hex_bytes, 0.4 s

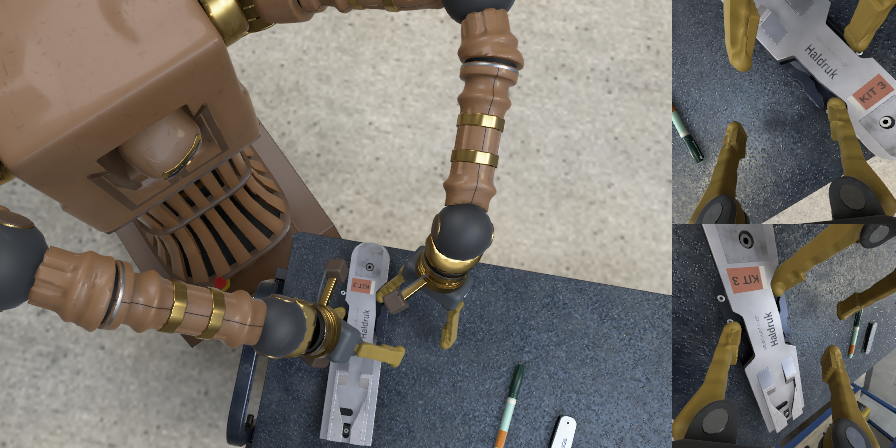R 27 897 57, 52 85 0, 73 -45 -52, 99. L 104 914 88, -18 90 -40, -79 11 60, 100. Camera 1611, -2 97 24, 100 2 0

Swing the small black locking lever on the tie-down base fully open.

8038057F880080080000084B7C2842800800800000
